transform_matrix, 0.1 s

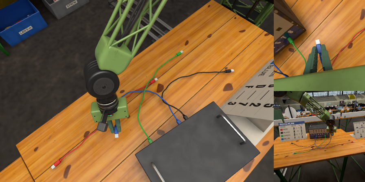R 1141 155 106, 23 35 -91, 85 -53 1, 13. Base. Camera 1148 318 726, -25 -34 -91, -75 66 -4
matrix: 0.473 0.850 0.233 1.141 0.772 -0.527 0.355 0.155 0.424 0.012 -0.906 0.106; gripper: 0.013
base: 0.000 0.000 0.000

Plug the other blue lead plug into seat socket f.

matrix: 0.300 0.944 0.142 1.112 0.855 -0.331 0.398 0.194 0.423 0.002 -0.906 0.116; gripper: 0.007
